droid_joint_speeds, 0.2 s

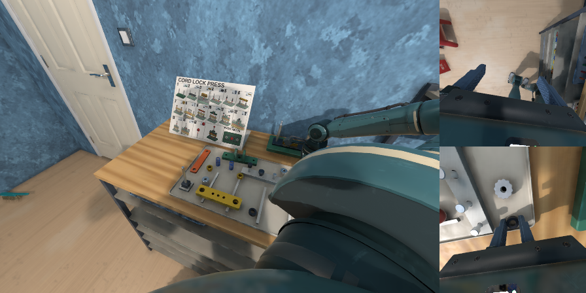R joints 54 115 -90 107 96 -54 -36, 196 -580 837, 0 0 -100, 44 -90 0, 25. L joints 97 75 -78 129 94 -99 63, 365 300 1036, 17 3 -98, 17 -99 0, 110. Torso joints 376. Base. Head -42 38. Camera 93 -58 1316, 58 -53 -62, -67 -74 0

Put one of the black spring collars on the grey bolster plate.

[0.01, 0.10, 0.13, 0.06, 0.06, -0.14, -0.03, 1.00, 0.00, 0.00, 0.00, 0.00, 0.00, 0.00, 0.00, 0.00, 0.000, 0.000, 0.000, 0.00, 0.00, 0.00]
